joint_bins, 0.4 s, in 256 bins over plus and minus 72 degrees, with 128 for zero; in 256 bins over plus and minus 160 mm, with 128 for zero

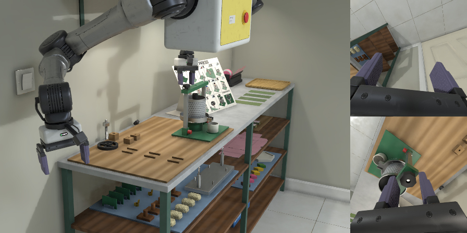R joints 37 86 -76 128 67 -62 -90, 273 -400 264, -6 7 -100, 70 72 1, 40. L joints 65 3 119 120 121 83 15, 168 517 228, -3 -9 -100, 53 84 -9, 94. Torso joints 631. Base. Camera -572 1347 668, 44 -85 -28, -89 -46 2

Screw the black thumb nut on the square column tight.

129 131 129 137 117 123 137 108 128 128 128 128 128 128 128 255 128 128 128 128
